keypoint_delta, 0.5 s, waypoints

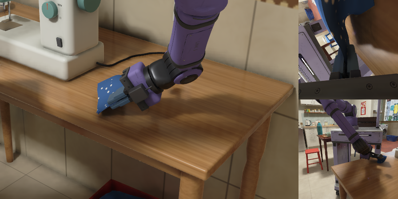R -54 563 1041, -81 58 10, 58 81 -7, 3. Camera 607, 2 47 88, 100 -5 0

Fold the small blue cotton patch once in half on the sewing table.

R523518497503505500498498500
